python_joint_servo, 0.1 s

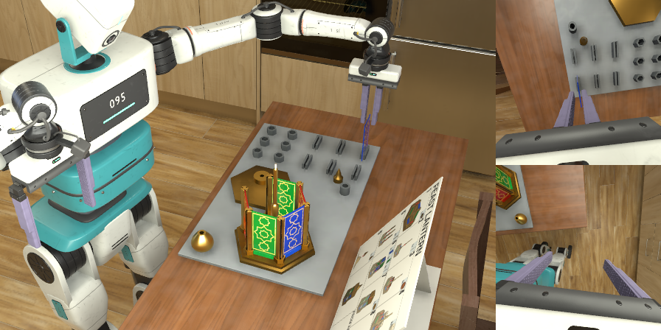R joints 121 71 -77 128 126 -115 66, 274 -291 1167, 0 0 -100, 0 -100 0, 128. L joints 100 62 -98 53 -87 94 -86, 504 573 1012, 0 0 -100, -97 -23 0, 18. Torso joints 400. Base. Camera 1096 -835 1997, -46 65 -61, 82 57 -1
right.servo_j([2.103, 1.240, -1.348, 2.227, 2.198, -2.005, 1.150])
right.gripper.move(0.128)
left.servo_j([1.752, 1.078, -1.718, 0.923, -1.513, 1.635, -1.493])
left.gripper.move(0.018)
torso.move(0.400)
base.move(0.000, 0.000, 0.000)

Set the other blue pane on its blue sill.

right.servo_j([2.105, 1.238, -1.348, 2.225, 2.200, -2.007, 1.151])
left.servo_j([1.735, 1.086, -1.738, 0.937, -1.499, 1.598, -1.489])
